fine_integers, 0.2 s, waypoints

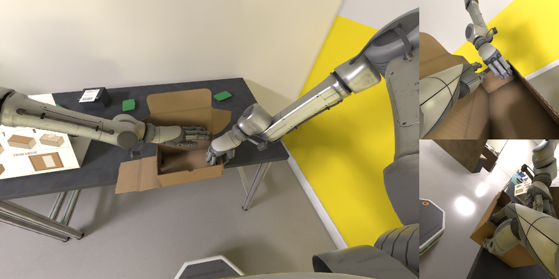R 491 -107 895, -1 5 -100, -10 99 5, 10, tips 17 38 132, 26 64 135, 8 63 133, -10 63 131. L 546 21 933, 4 -33 -94, -13 93 -33, 39, tips 30 -105 101, 29 -155 104, 4 -166 110, -19 -156 105. Base. Camera 135 -12 1450, 66 -10 -75, -15 -99 0
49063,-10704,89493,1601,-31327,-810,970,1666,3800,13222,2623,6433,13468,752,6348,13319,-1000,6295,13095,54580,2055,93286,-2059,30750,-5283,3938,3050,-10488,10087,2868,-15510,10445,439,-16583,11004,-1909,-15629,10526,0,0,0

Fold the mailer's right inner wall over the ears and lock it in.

49062,-10725,89574,1523,-31319,-848,6,968,6818,11836,2169,4599,12688,591,4894,12478,-1008,5997,12996,55135,-1180,90598,-2089,30505,-5986,3987,2991,-10376,10232,2859,-15453,10474,501,-16527,11011,-1913,-15628,10528,19,3,-1
